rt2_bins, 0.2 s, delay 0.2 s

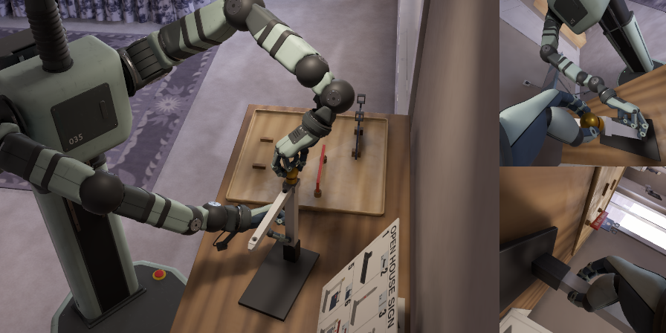R 503 278 835, 84 34 -42, -37 93 0, 19, tips 13 23 104, 20 55 106, 5 55 105, -9 36 47. L 509 277 1046, 0 -1 -100, 41 91 -1, 24, tips 13 -20 104, 20 -56 105, 6 -57 105, -8 -35 48. Base. Camera 1237 -424 1918, -59 48 -65, 66 75 -5

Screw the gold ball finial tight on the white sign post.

0 128 128 128 128 128 128 243 128 128 128 128 128 128 128 128 128 128 128 128 128 128 127 128 128 177 167 128 129 128 128 127 128 128 128 128 128 128 128 128 128 128
